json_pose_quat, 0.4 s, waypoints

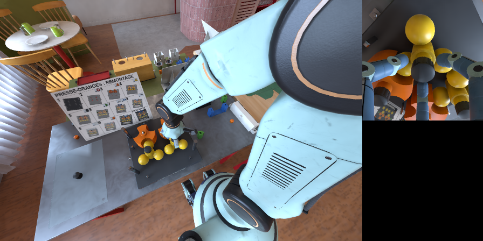R 277 120 937, 0 0 -100, -37 93 0, 46, tips 0 -31 146, 27 15 147, -27 15 147. Base. Camera 38 183 1489, 49 -21 -85, -38 -92 0
{"arm": {"position": [0.277, 0.120, 0.937], "rotation": [0.002, -0.188, 0.982, 0.001], "gripper": 0.046, "thumb": [0.000, -0.031, 0.146], "index": [0.027, 0.015, 0.147], "middle": [-0.027, 0.015, 0.147]}, "base": [0.000, 0.000, 0.000]}

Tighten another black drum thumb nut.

{"arm": {"rotation": [0.000, -0.577, 0.817, 0.001], "index": [0.027, 0.015, 0.146], "middle": [-0.027, 0.016, 0.147]}}
